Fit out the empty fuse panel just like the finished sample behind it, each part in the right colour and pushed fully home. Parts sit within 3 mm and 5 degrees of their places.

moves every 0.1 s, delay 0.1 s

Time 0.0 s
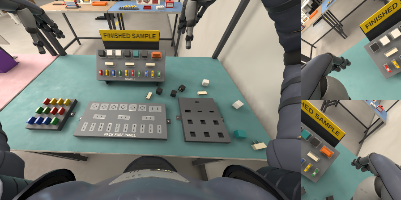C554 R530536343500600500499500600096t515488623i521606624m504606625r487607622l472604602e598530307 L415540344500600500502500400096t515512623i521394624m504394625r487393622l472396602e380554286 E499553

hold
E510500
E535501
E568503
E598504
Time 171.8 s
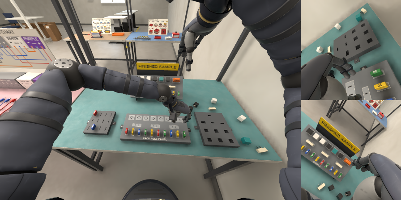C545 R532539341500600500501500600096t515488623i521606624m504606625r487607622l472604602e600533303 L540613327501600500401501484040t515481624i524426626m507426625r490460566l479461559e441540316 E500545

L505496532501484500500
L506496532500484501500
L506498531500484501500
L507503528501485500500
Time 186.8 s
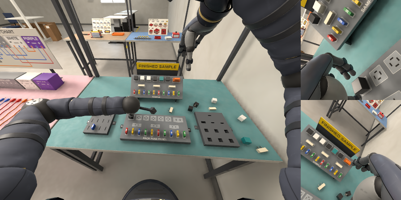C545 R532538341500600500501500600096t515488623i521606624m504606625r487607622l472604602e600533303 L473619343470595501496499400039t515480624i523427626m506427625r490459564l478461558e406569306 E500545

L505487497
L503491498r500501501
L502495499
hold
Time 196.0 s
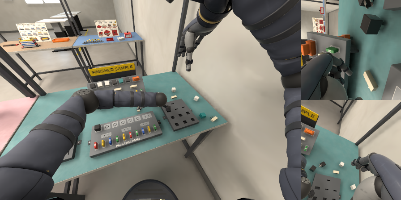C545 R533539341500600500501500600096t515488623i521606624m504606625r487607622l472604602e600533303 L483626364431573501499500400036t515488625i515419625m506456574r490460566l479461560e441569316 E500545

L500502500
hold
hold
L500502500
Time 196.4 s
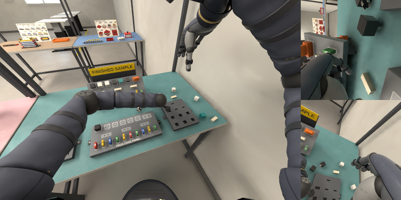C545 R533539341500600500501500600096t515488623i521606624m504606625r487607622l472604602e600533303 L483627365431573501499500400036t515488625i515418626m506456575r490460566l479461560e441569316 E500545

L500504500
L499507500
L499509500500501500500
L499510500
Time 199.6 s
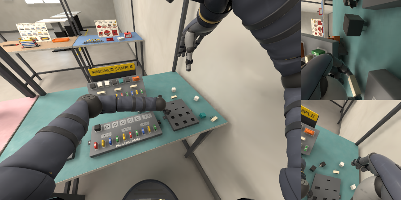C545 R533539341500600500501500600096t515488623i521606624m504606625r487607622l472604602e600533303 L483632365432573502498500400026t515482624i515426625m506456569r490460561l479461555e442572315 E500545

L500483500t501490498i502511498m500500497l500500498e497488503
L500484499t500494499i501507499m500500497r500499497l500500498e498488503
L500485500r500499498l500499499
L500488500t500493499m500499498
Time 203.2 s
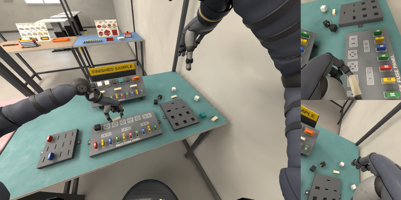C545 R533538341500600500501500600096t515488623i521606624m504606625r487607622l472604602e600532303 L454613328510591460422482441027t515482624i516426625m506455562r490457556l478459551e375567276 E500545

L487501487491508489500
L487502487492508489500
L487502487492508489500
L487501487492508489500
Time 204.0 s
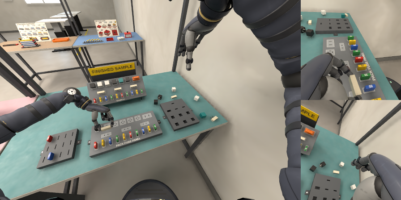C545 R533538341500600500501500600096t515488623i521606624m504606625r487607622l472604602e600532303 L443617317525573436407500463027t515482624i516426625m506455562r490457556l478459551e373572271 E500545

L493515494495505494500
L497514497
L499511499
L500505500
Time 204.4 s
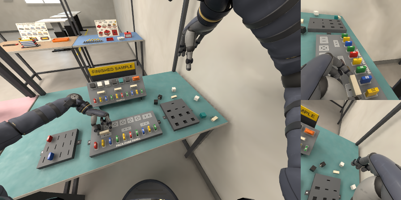C545 R533538341500600500501500600096t515488623i521606624m504606625r487607622l472604602e600532303 L441623315526569432406503467027t515482624i516426625m506455562r490457556l478459551e375575271 E500545

hold
hold
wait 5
L499502501501500501500
L499504501501499502500
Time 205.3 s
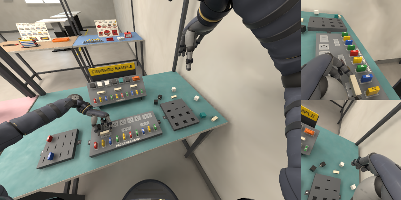C545 R533538341500600500501500600096t515488623i521606624m504606625r487607622l472604602e600532303 L441623315526569432406503467027t515482624i516426625m506455562r490457556l478459551e375576272 E500545

hold
hold
hold
L500500500501500500500
hold
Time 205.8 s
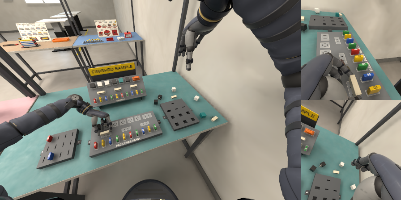C545 R533538341500600500501500600096t515488623i521606624m504606625r487607622l472604602e600532303 L441624315525570433406502466027t515482624i516426625m506455562r490457556l478459551e375576271 E500545

L500501500
hold
L500502500
L500502500
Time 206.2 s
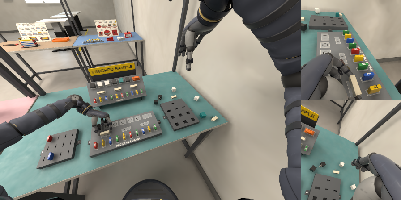C545 R533538341500600500501500600096t515488623i521606624m504606625r487607622l472604602e600532303 L441625315525570434406502466027t515482624i516427625m506455562r490457556l478459551e375576271 E500545

L500502500
L500502500
L501502500
hold
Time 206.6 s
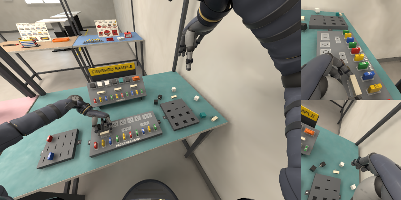C545 R533538341500600500501500600096t515488623i521606624m504606625r487607622l472604602e600532303 L441625315525570434406502466027t515482624i516427625m506455562r490457556l478459551e375576271 E500545

hold
L500503500t501481497i501517496m500500501
L500504500t502471493i503526492m500501501
L500505499t502468491i503529490
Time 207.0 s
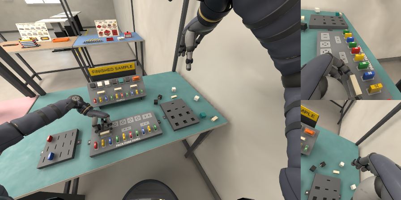C545 R533538341500600500501500600096t515488623i521606624m504606625r487607622l472604602e600532303 L441626316525570434406502466026t516482624i516427625m506455563r490457556l478459551e375576272 E500545

L500505499t502467491i504530490
L500505500
L500506500t501468491i504530490
L500506499
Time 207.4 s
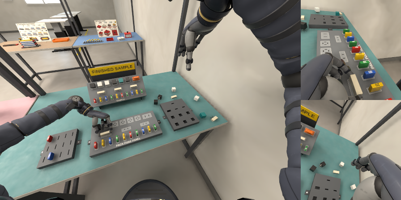C545 R533538341500600500501500600096t515488623i521606624m504606625r487607622l472604602e600532303 L441627316525570434406502466025t517482624i517427625m506455563r490457556l478459551e375577272 E500545

L501507499
hold
hold
L500506499
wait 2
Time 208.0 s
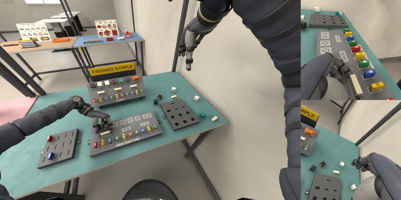C545 R533538341500600500501500600096t515488623i521606624m504606625r487607622l472604602e600533303 L440627316525570434406502467025t518482624i516427625m506455563r490457556l478459551e375577272 E500545

L500508499
L500509499t498468491m500499499
L500510499
L500511499t500468491
L500511499
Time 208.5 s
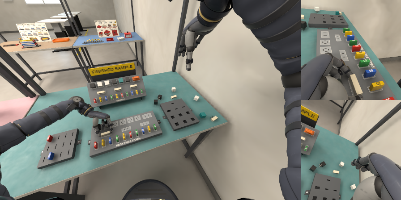C545 R533538341500600500501500600096t515488623i521606624m504606625r487607622l472604602e600533303 L440628316525570433406502467026t518482624i516428625m506454563r490457556l478459551e376578272 E500545

L500511499
hold
hold
L500508498
L500505498
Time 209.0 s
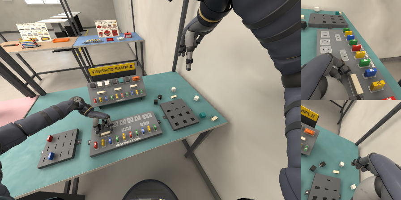C545 R533538341500600500501500600096t515488623i521606624m504606625r487607622l472604602e600533303 L440629316525570434406503467026t519482624i517428625m506454562r490457556l478459551e376578273 E500545

L500502499
L500500499
L500497499
L500496499
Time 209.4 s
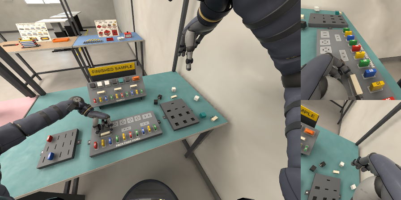C545 R533538341500600500501500600096t515488623i521606624m504606625r487607622l472604602e600532303 L440628316525570433406502467026t517482624i516427625m506454562r490457556l478459551e375577272 E500545

L500496500t502471492i503528492l500499499
Lt503469492i504529491
Lt504468491i505531490
hold
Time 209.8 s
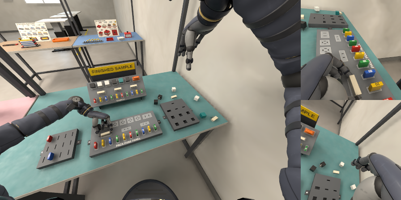C545 R533538341500600500501500600096t515488623i521606624m504606625r487607622l472604602e600532303 L441627315525570434406502466026t515481624i514427625m506454562r490457556l478458551e375577271 E500545

Lt504476494i504524493
L501499500t501492499i500508499
L501500500t500501500i499499500
Lt500502500i499498500
Lt500502500i500497500
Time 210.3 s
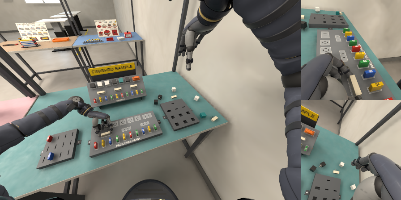C545 R533538341500600500501500600096t515488623i521606624m504606625r487607622l472604602e600532303 L441627315525570434406502466029t515484625i514426625m506454562r490457556l478458551e375577271 E500545

Lt500503500i500496500
Lt500507500i500493500m500501505r500502503l500502503
Lt500505500m500501506r501503504l501503505
L500496500t500502500m500500506r500502507l501502506
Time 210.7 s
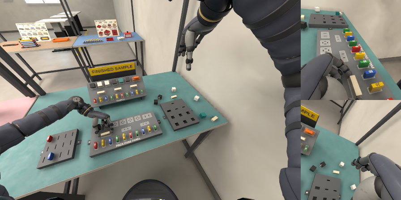C545 R533538341500600500501500600096t515488623i521606624m504606625r487607622l472604602e600532303 L441627315525570434406502466034t515487625i514421625m506455563r490458557l478458551e375577271 E500545

L500490500m500500506
L501482500i501500500m500501505r500500504l500500504
L503476501m500501504l500500502
L506475502r500500502e498489503
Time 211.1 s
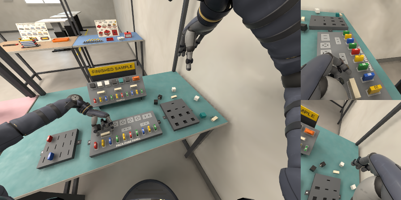C545 R533538341500600500501500600096t515488623i521606624m504606625r487607622l472604602e600532303 L441622316525570434406502466038t515489625i515418625m506456572r490460564l478461558e374575271 E500545

L507477502m500500501r500500502l501500501
L506482502m500500501
L505488502
L503493501
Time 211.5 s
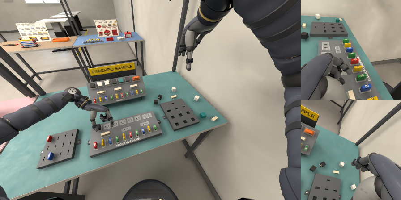C545 R533538341500600500501500600096t515488623i521606624m504606625r487607622l472604602e600532303 L444613317525571434406502466037t515489625i515418625m506456574r490460566l479461559e374572273 E500545

hold
hold
hold
B500500493
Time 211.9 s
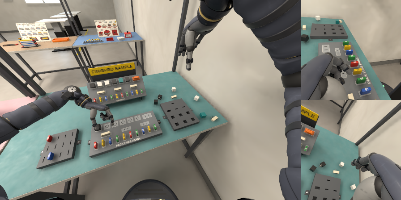C545 R533538341500600500501500600096t515488623i521606624m504606625r487607622l472604602e600532303 L444611317525570434406502466037t515489625i515418625m506456574r490460566l479461559e374572273 E500545

B500500479
L501500500 B500500461
R503500500 B500500446
R504500500 L503499500 B500500438
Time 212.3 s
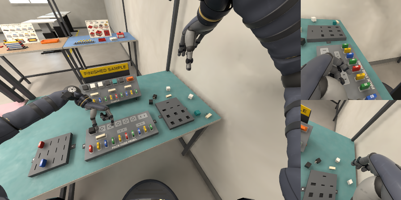C545 R533538341501600500501500600096t515488623i521606624m504606625r487607622l472604602e600532303 L444612317525570434406502466037t515489625i515418625m506456574r490460566l479461559e375572273 E500545

B500500438
L501500500 B500500445
B500500458
R498500499 L498500500 B500500474
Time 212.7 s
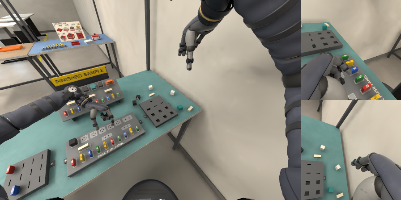C545 R533538341500600500501500600096t515488623i521606624m504606625r487607622l472604602e600532303 L444612317525570434406502467037t515489625i515418625m506456574r490460566l479461559e374572273 E500545

hold
R497500500 L498500499
hold
hold
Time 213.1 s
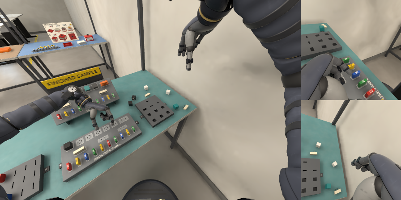C545 R532538341500600500501500600096t515488623i521606624m504606625r487607622l472604602e600532303 L444612317525570434406502466037t515489625i515418625m506456574r490460566l479461559e374572273 E500545

L500500500
hold
hold
hold
L504499505503499501500
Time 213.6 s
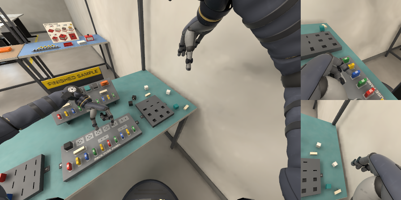C545 R532538341500600500501500600096t515488623i521606624m504606625r487607622l472604602e600532303 L444612317525570434406502466037t515489625i515418625m506456574r490460566l479461559e374572273 E500545

L509497511506498503500
L515495518509498505500
L519495524512497506500
L521494527514496507500
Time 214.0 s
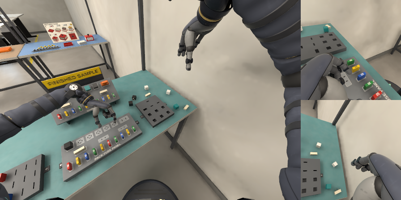C545 R532538341500600500501500600096t515488623i521606624m504606625r487607622l472604602e600532303 L449611323523578442407501464037t515489625i515418625m506456574r490460566l479461559e377571277 E500545

L521494527515496507500
L521495526515496507500
L521495526514495507500
L521495526514495507500
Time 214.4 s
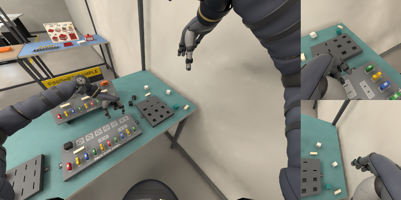C545 R532538341500600500501500600096t515488623i521606624m504606625r487607622l472604602e600532303 L457609336517591461409499458037t515489625i515418625m506456574r490460566l479461559e381570284 E500545

L521495526515496507500e511492516
L521495526515496507500e512491517
L521495526514496507500e514492517
L521497526514496507500
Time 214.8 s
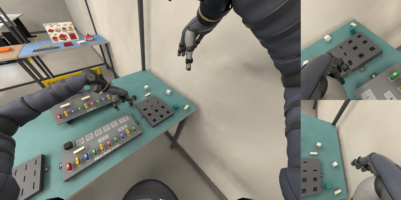C545 R532538341500600500501500600096t515488623i521606624m504606625r487607622l472604602e600532303 L466607348508598482412499452037t515489625i515418625m506456574r490460566l479461559e386566291 E500545

L520500526514497507500
L519505526514497508500
L518508527514497509500
L518509527514497509500
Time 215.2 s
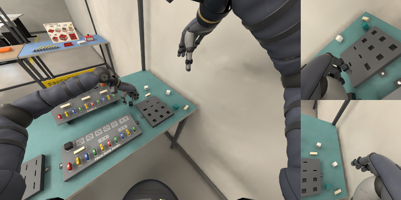C545 R532539341500600500501500600096t515488623i521606624m504606625r487607622l472604602e600533303 L474608360497600502414499448037t515489625i515418625m506456574r490460566l479461559e395566299 E500545

L519509527514497509500
L519510527514497509500
L518511526514497509500
L517511526513497509500e525501514
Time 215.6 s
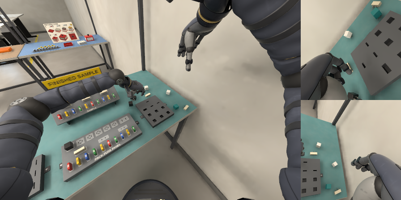C545 R532539341500600500501500600096t515488623i521606624m504606625r487607622l472604602e600533303 L482612373484596522417498444037t515489625i515418625m506456574r490460566l479461559e405567306 E500545

L517511526513497509500e527501514
L518510527514497509500
L518510527514498509500
L517512527513498509500
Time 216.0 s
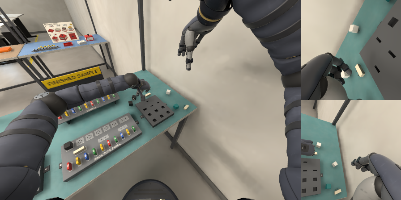C545 R532538341500600500501500600096t515488623i521606624m504606625r487607622l472604602e600532303 L489615385470587539420499441037t515489625i515418625m506456574r490460566l479461559e418567312 E500545

L516515526512497508500
L514519523511497507500
L510521519508498506500
L506518514505498505500
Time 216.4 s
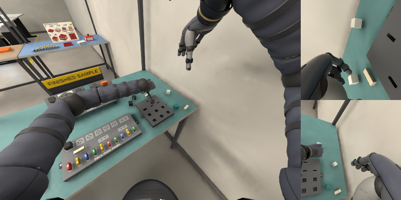C545 R532538341500600500501500600096t515488623i521606624m504606625r487607622l472604602e600532303 L496621397459576551422500438037t515489625i515418625m506456574r490460566l479461559e431572314 E500545

L503512509504499503500
L501506504
hold
hold
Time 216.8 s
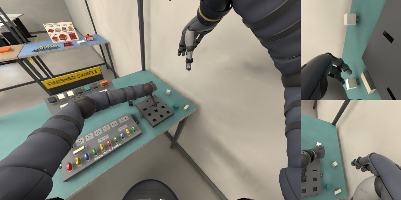C545 R532538341500600500501500600096t515488623i521606624m504606625r487607622l472604602e600532303 L497626400456572554423500437037t515489625i515418625m506456574r490460566l479461559e435574314 E500545

hold
L501504499
L501509500
L501515500
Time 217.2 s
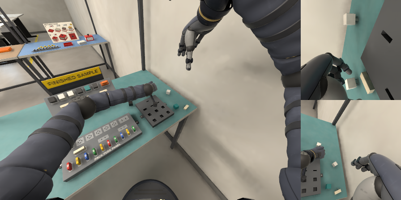C545 R532538341500600500501500600096t515488623i521606624m504606625r487607622l472604602e600532303 L497627400456572554423500437037t515489625i515418625m506456574r490460566l479461559e436575314 E500545

L501519500
L501516499
L500509499e503501500
L500504499
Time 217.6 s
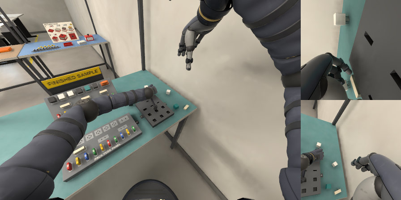C545 R532538341500600500501500600096t515488623i521606624m504606625r487607622l472604602e600532303 L497634400456572554423500437037t515489625i515418625m506456574r490460566l479461559e437578313 E500545

hold
hold
Lt500496500i500505500
hold
L500500500t500496500i500505500
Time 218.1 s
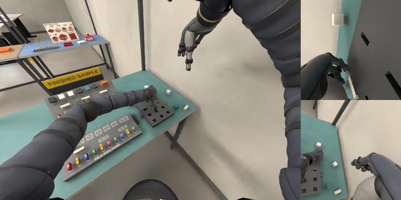C545 R532538341500600500501500600096t515488623i521606624m504606625r487607622l472604602e600532303 L497634400456572554423500437035t515488625i515420625m506456574r490460566l479461559e437578313 E500545

Lt501496500i500505500
Lt500496500i500505500
Lt500496500i500505500
Lt501500500i500501500
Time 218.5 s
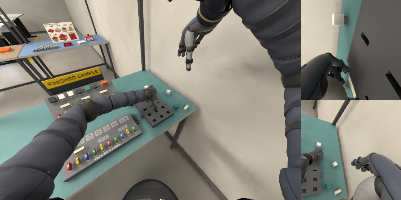C545 R532538341500600500501500600096t515488623i521606624m504606625r487607622l472604602e600533303 L497634400456572554423500437028t515484625i515426626m506456574r490460566l479461559e438578313 E500545

Lt501494499i501506499m500500499r500500499l500500499
Lt501489498i501511498m500500497r500500497l500500497
L500498500t501485497i501515497
L500494500m500500497r500500497
L500487500t501485498i502516497m500500497r500500497l500500498
L501480500m500500497l501500498
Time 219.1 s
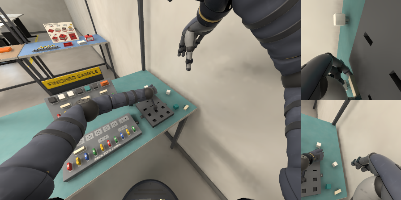C545 R532538341500600500501500600096t515488623i521606624m504606625r487607622l472604602e600532303 L498632400456572554423500437026t515482624i515427625m506456570r490460562l479461556e437577313 E500545

L500478500m500500497r500500497l501499498
L500480500t500487498i501513498m500500497r500500497l500499498
L500485500t500492499i500508499m500500497l500500498
L500489500t500493499i500507499m500500497r500499498l500500498
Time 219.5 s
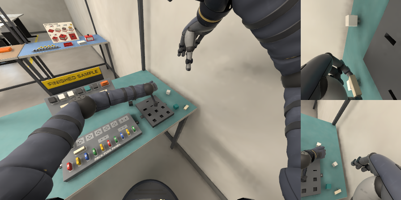C545 R532538341500600500501500600096t515488623i521606624m504606625r487607622l472604602e600532303 L498624400456572554423500437026t515483624i515427626m506456567r490460559l479460554e436574314 E500545

L500494500m500499498l500499499
hold
Lr500498500
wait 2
L496496494498500498500
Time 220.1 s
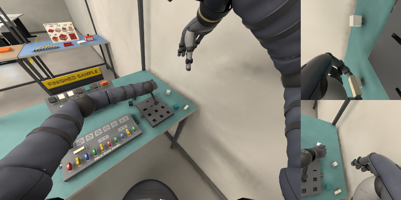C545 R532538341500600500501500600096t515488623i521606624m504606625r487607622l472604602e600532303 L498622400456572554423500437027t515483624i515426626m506455564r490458558l479459552e435573315 E500545

L492491487495500496500
L487485480492500494500i501508498m500500501
L484482474490501492500t500492499e466487495
L482480472489501491500t500491499i501510498m500500499r499500499
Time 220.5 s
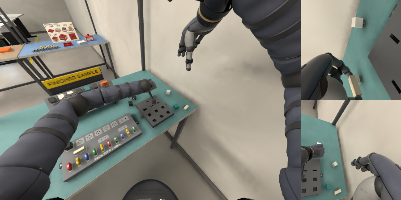C545 R532538341500600500501500600096t515488623i521606624m504606625r487607622l472604602e600533303 L494618393461579548422500437027t515483624i515427625m506455565r490457558l479459552e424569313 E500545

L481481471488501491500t500489498i501511498l500500499
L481483471488501491500t501487498i502512498r500500498
L481487471488501491500t501486498i502514498m500500499
L480492471487501491500t501485497i502515497r500499499
